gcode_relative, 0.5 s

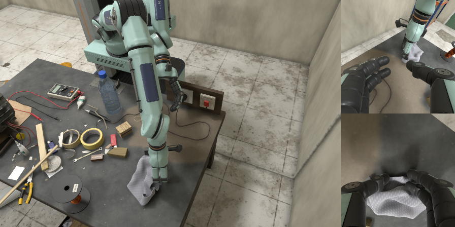R 513 -669 424, 1 -2 -100, 43 -90 3, 37, tips 0 -31 176, 15 29 178, -15 28 178. L 454 -468 571, 38 -72 -58, -74 -61 28, 36, tips 0 30 176, 15 -28 178, -15 -28 178. Camera 776 -1068 1305, -30 59 -75, 91 41 -4

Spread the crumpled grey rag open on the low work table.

T1 G91 G1 X0.5 Y0.4 Z-1.9 A0.0 B0.0 C0.0 S21.2
T1 M100 (thumb) 0.0 6.2 0.0
T1 M100 (index) 0.0 -6.4 0.0
T1 M100 (middle) 0.0 -2.1 0.4
T2 G91 G1 X0.0 Y0.0 Z0.0 A0.0 B0.0 C0.0 S35.7
